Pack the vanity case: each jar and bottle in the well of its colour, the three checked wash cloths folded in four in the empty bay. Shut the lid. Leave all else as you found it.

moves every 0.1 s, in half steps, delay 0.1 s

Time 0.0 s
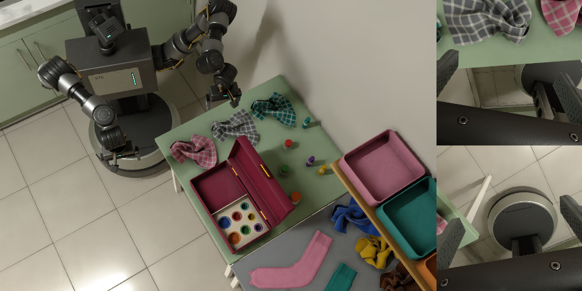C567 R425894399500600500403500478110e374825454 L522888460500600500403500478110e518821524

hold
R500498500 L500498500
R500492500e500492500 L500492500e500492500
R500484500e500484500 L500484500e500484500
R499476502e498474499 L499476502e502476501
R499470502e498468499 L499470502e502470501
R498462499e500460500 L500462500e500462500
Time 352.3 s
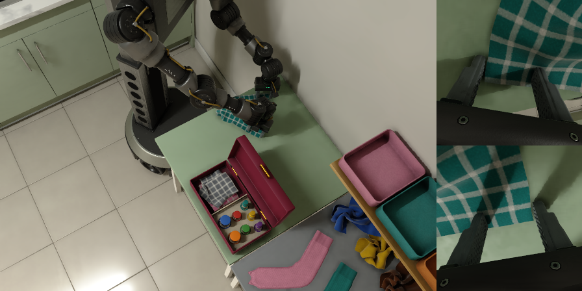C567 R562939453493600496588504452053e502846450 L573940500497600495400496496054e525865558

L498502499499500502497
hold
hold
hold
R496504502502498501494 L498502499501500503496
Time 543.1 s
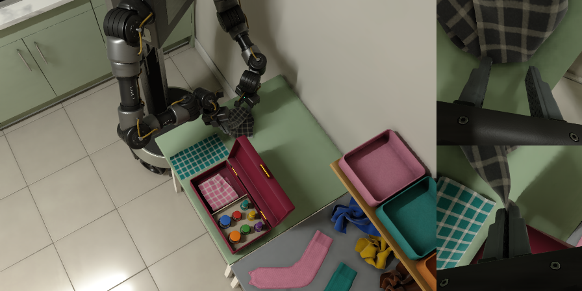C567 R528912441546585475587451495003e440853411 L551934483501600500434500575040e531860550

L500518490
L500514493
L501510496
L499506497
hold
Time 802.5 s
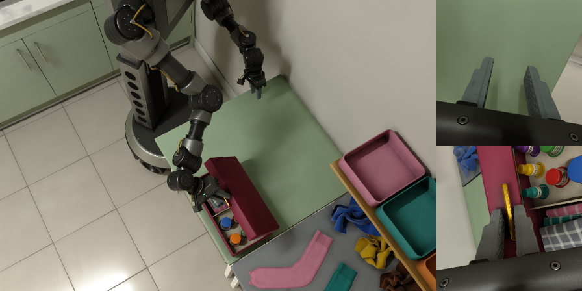C567 R525889360577563490439570464013e504839439 L563927495516595474451531581036e514871575

hold
R500500500501500498504
R498502499503500495512
R495506497504500491500
R493508495505500489521
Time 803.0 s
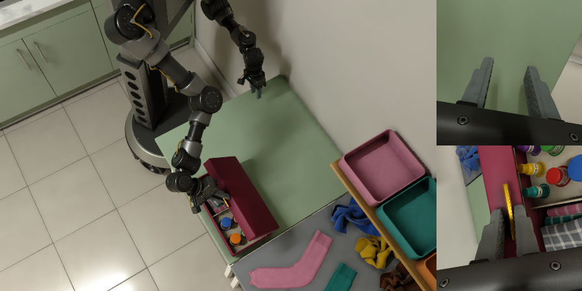C567 R525890360579561492441572465013e504839437 L563927495516595474451531581036e514871575

R492508494507500490500
R492508494508500489533
R491510496507500490500
R489512495504500491500
R486520493505500493500
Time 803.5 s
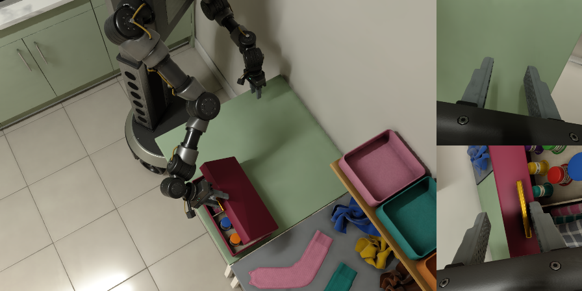C567 R523891359584554495447579469046e502837430 L563927495516595474451531581036e514871575

R482526490503500495500
R482532490503500495500
R482532490
R485534490502500497500
R487534491502500497500
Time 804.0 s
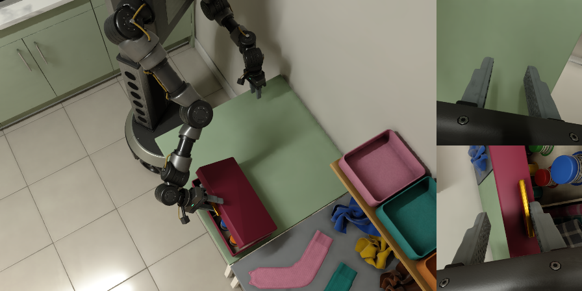C567 R518899356587549496452583471046e496839424 L563927495516595474451531581036e514871575

R486534493503500495500
R487534494503500495500
R489534495502500497500
R491532496502500497500
R493530495502500497500
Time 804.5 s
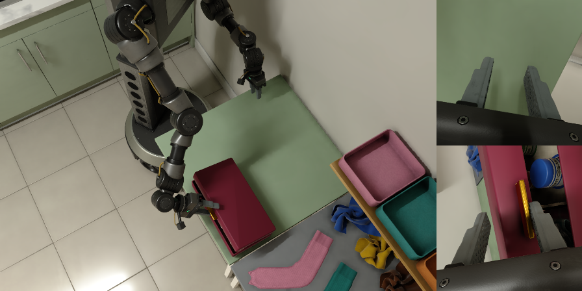C567 R515908354589546498455585474046e487842419 L563927495516595474451531581036e514871575

R492530497502500497500
R495526497
R496522499501500498500
R497516498
R497512501501500498500
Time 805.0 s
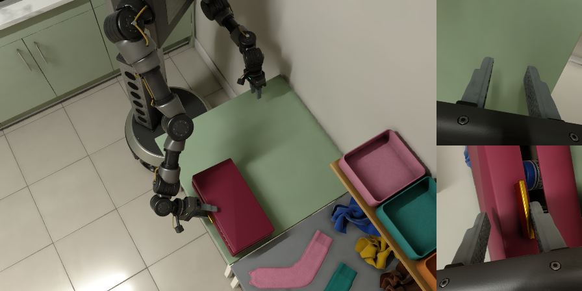C567 R513915353590543499458587475046e479845415 L563927495516595474451531581036e514871575

hold
hold
R500500500
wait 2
R500502500
R498506499
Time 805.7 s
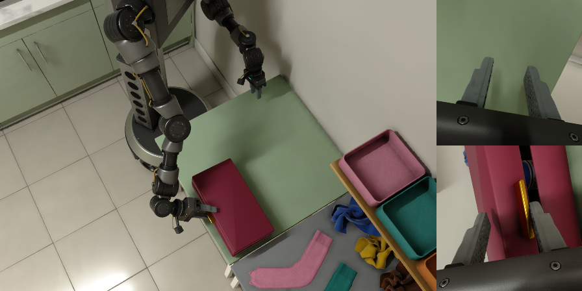C567 R513916353590543499458587475046e477846415 L563927495516595474451531581036e514871575

R498508499501500498500
R498510499
R498510499
R497510501
R499508502501500498500
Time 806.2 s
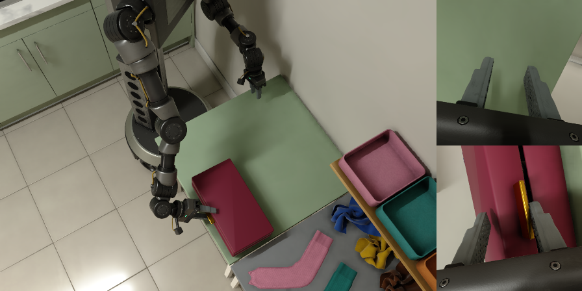C567 R513919353591542499459588476046e474847413 L563927495516595474451531581036e514871575

R500508500
R500506500
R500506500499500497500
hold
R499504502501502498500
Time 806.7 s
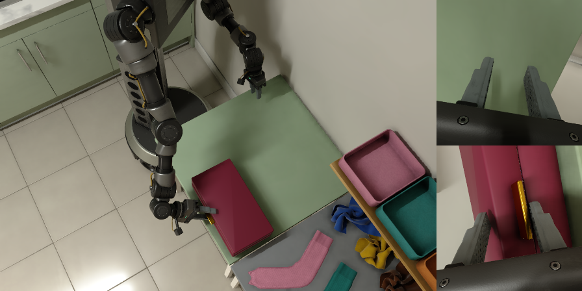C567 R513920353591541499460589476046e470847412 L563927495516595474451531581036e514871575

hold
hold
R497502501
R496502499500498500503
R494500498
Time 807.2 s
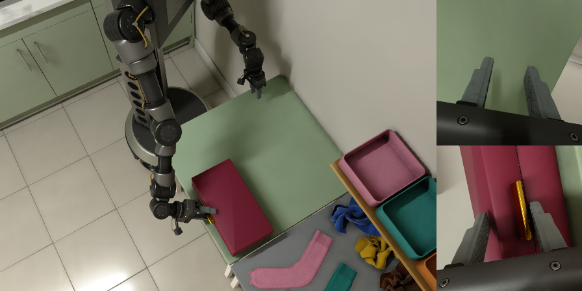C567 R513921353592540499461589477047e469847412 L563927495516595474451531581036e514871575

R491498496499500502507
R484492491
R484488489
R478486487
R473484486500500500505
